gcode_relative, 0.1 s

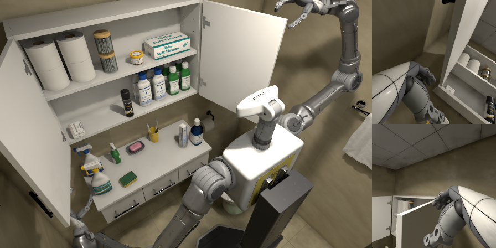R 326 -341 1845, 24 80 -56, 79 17 58, 75, tips 11 5 134, 25 97 135, 6 97 135, -11 97 131. L 462 670 1201, 69 -69 22, -46 -65 -60, 75, tips 11 -5 134, 25 -97 136, 6 -97 136, -11 -98 131. Camera -284 575 2171, 61 -41 -68, -56 -83 0

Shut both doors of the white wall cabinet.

T1 G91 G1 X14.6 Y4.3 Z-10.0 A-0.5 B-1.1 C-0.1 S75.3
T2 G91 G1 X-4.0 Y15.9 Z16.5 A1.2 B-2.6 C0.5 S75.7
